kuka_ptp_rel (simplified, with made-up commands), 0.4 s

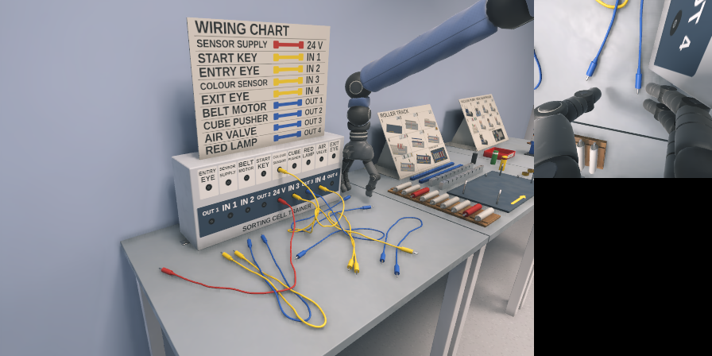R joints 76 63 -107 71 -65 7 111, 688 -704 46, -9 5 -99, 98 -20 -10, 72, tips 0 -48 176, 15 46 178, -15 47 178. Torso joints 843. Base. Camera 294 329 493, 58 -74 -36, -79 -61 -1

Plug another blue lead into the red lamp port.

PTP_REL {A1 -0.99, A2 -1.01, A3 -0.71, A4 -1.37, A5 1.54, A6 0.49, A7 -0.05}
